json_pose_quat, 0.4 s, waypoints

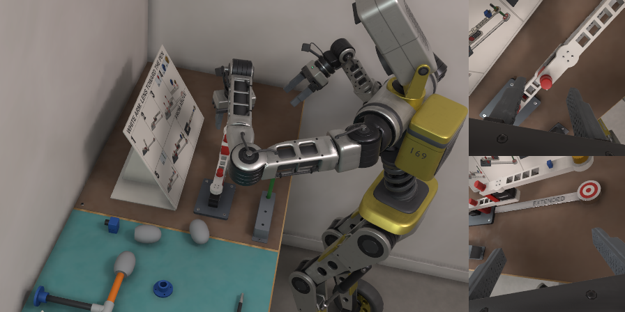R 383 -47 1009, 40 60 -69, 60 -74 -29, 108. L 445 214 1025, 13 -8 -99, -59 -80 -1, 52. Base. Camera -270 1448 2219, 35 -64 -68, -82 -56 10
{"right": {"position": [0.383, -0.047, 1.009], "rotation": [0.250, -0.884, -0.257, -0.301], "gripper": 0.108}, "left": {"position": [0.445, 0.214, 1.025], "rotation": [0.017, 0.947, -0.313, 0.072], "gripper": 0.052}, "base": [0.000, 0.000, 0.000]}

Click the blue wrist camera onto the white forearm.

{"right": {"position": [0.384, -0.047, 1.009], "rotation": [0.247, -0.884, -0.261, -0.300]}, "left": {"position": [0.408, 0.285, 1.025], "rotation": [0.014, 0.970, -0.229, 0.079], "gripper": 0.055}}
